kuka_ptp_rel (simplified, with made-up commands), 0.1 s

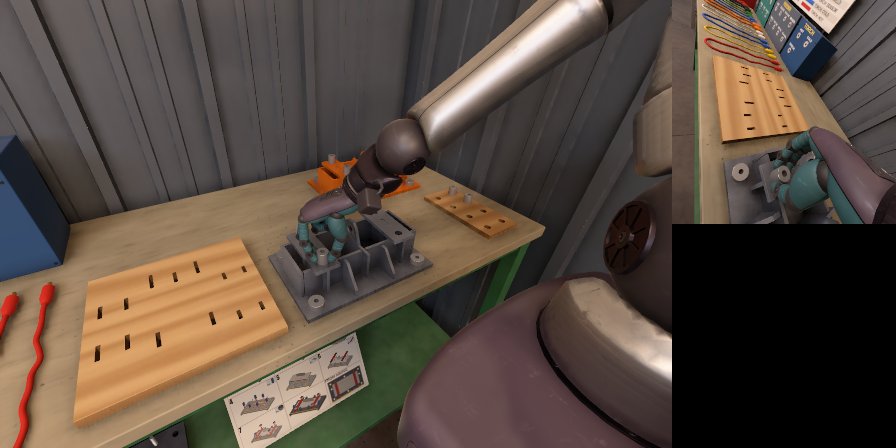R joints 53 54 58 126 -107 10 43, 443 81 77, 0 3 -100, 70 71 3, 14, tips 14 28 124, 24 56 125, 6 57 125, -10 43 56, -22 42 51. Torso joints 771. Base. Camera 60 273 434, 71 -42 -56, -50 -87 1

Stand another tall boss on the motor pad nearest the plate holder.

PTP_REL {A1 -0.30, A2 -0.65, A3 -0.28, A4 0.01, A5 0.67, A6 -0.28, A7 -0.27}
GRIP(18.2)
SET_thumb({thumb_x 0.0, thumb_y -2.8, thumb_z 0.1})
SET_index({index_x 0.1, index_y 2.8, index_z 0.0})
SET_middle({middle_x 0.0, middle_y 2.7, middle_z 0.0})
